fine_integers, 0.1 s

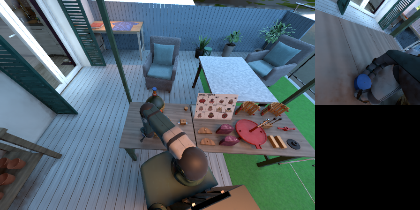R 508 143 716, 0 0 -100, 96 27 -1, 35, tips 15 20 124, 21 71 125, 4 70 125. Base. Head -17 52. Camera 12 151 1804, 59 -18 -78, -29 -96 0
50794,14267,71561,-18905,-25069,84,3528,1523,2032,12440,2113,7122,12527,384,6999,12528,0,0,0,-2990,9017

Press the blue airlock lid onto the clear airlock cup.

50783,14229,71701,-18904,-25069,83,2056,1543,2696,12360,2094,6705,12462,394,6873,12474,-2,0,-3,-2976,9014
